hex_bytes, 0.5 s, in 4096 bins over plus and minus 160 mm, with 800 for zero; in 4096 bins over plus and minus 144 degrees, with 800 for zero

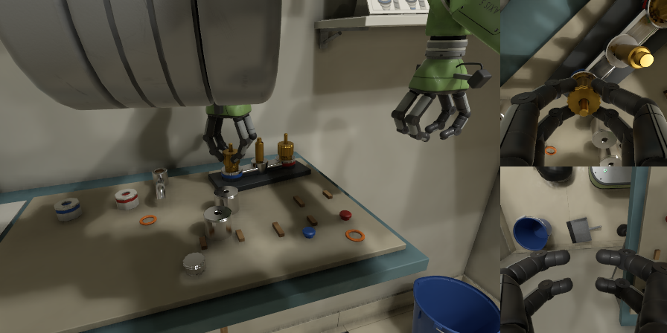R 339 198 558, 0 100 0, -97 0 -24, 26, tips 19 -21 131, 18 21 131, -18 21 130, -18 -21 130. L -51 249 635, 0 100 0, 92 0 -40, 15, tips 19 16 145, 18 -15 145, -18 -15 145, -18 16 145. Base. Camera 336, -1 41 91, 100 3 0

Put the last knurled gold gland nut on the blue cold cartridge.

800800800800800800CA58008008008008008008008008008008008007F27FF811801802B57FF480580C80C80080080080080080080080B80C800800800
